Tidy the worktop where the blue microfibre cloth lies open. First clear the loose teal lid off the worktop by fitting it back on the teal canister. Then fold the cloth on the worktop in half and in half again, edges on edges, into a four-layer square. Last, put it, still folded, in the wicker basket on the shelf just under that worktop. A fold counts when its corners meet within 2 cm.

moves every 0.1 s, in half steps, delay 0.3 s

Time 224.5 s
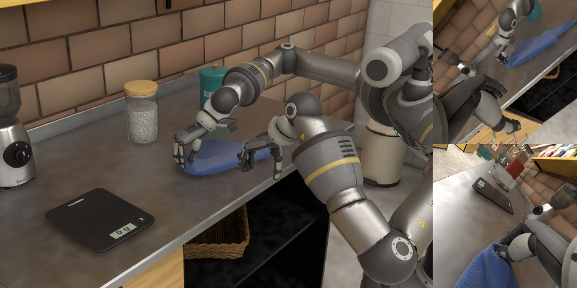C527 R478667549485598492412482455000t516533605i518545606m507544606r489538602l476540592e553617625 L525641494500600500575500434057t513495604i517425606m503426606r489425602l476423591e573644423

R507500490503472498500
R511500487503466498500
R511500487502466499500
R508500487502464499500e498512497
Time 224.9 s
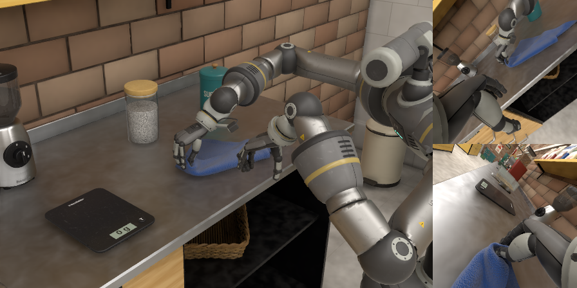C527 R478668548486599492416483449000t516533605i518545606m507544606r489538602l476540592e553617625 L525641494500600500575500434057t513495604i517425606m503426606r489425602l476423591e573644423

R508500487502464499500
R511502487502464499500
R511500487503466498500
R508500487503466498500
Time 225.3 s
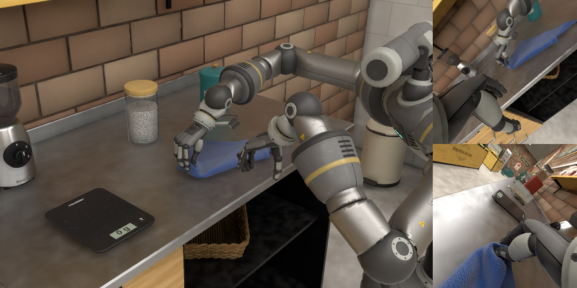C527 R480668545489599490431485429000t517533605i518545606m507543606r489538602l476540592e552617625 L525641494500600500575500434057t513495604i517425606m503426606r489425602l476423591e573644423

R508500487502464499500
R511502487502464499500e488508484
R511500487502464499500e488502479
R508500487502464499500e487502475
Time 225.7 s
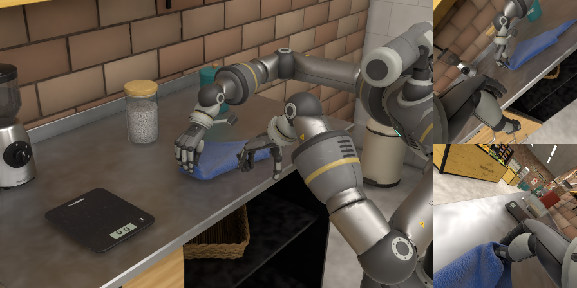C527 R483668542493599489451487414000t517533605i518545606m507543606r489538602l476540592e551620623 L525641494500600500575500434057t513495604i517425606m503426606r489425602l476423591e573644423

R508500487502466499500e487500475
R507502493502480499500e491498484
R502502496502492499500
hold
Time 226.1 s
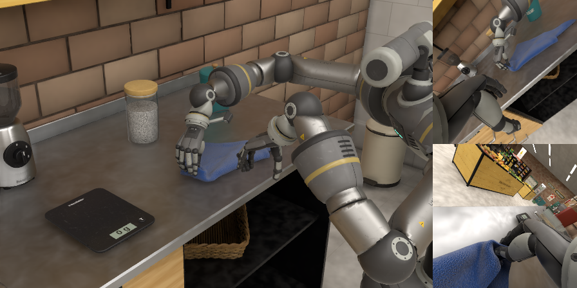C527 R485668540497599489475489404000t518533605i518545606m507543606r489538602l476540592e548622619 L525641494500600500575500434057t513495604i517425606m503426606r489425602l476423591e573644423

R500498500
hold
Rt500535479i498478489
Rt498524488i499490496m497497497r499507501l498506501
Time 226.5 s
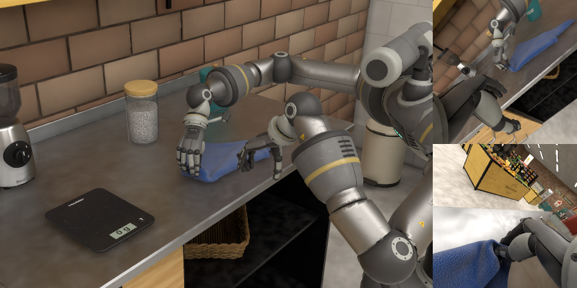C527 R485668539498599490482489402000t518533605i518545606m507543606r489538602l476540592e547621616 L525641494500600500575500434057t513495604i517425606m503426606r489425602l476423591e573644423

R499500496t496499498i500507500m497511500r499516502l497517502
R498500494t495480500i500519499m498522500r500523501l500526500
R498500494t495477500i499518499m499520500r501518499l502519499
R499500496t497481500i500516498m499514499
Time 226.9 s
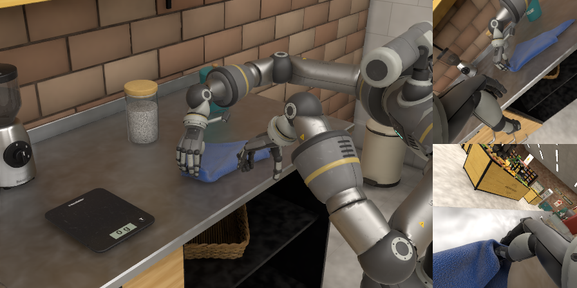C527 R485668539498599490481490402000t517533605i518546607m505544605r489542603l475544593e547621616 L525641494500600500575500434057t513495604i517425606m503426606r489425602l476423591e573644423

R501500494t499493499i500507499r501507499l502505499
R499500496i500502500m500502500
R499496496
R500474497
